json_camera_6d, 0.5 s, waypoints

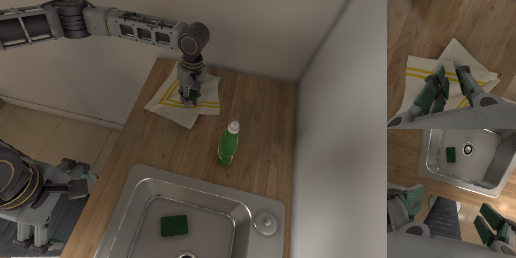R -241 150 429, -2 49 87, -26 84 -48, 112. L -16 -106 803, -8 63 77, -88 32 -35, 23. Camera 1625, 2 -49 -87
{"right": {"position": [-0.241, 0.150, 0.429], "rotation": [0.967, 0.230, -0.111, -0.255, 0.838, -0.483], "gripper": 0.112}, "left": {"position": [-0.016, -0.106, 0.803], "rotation": [0.471, 0.704, -0.531, -0.879, 0.321, -0.354], "gripper": 0.023}}

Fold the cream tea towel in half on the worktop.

{"right": {"position": [-0.241, 0.151, 0.429], "rotation": [0.967, 0.230, -0.111, -0.255, 0.838, -0.481], "gripper": 0.112}, "left": {"position": [0.036, -0.105, 0.808], "rotation": [0.861, 0.427, -0.278, -0.509, 0.699, -0.502], "gripper": 0.023}}
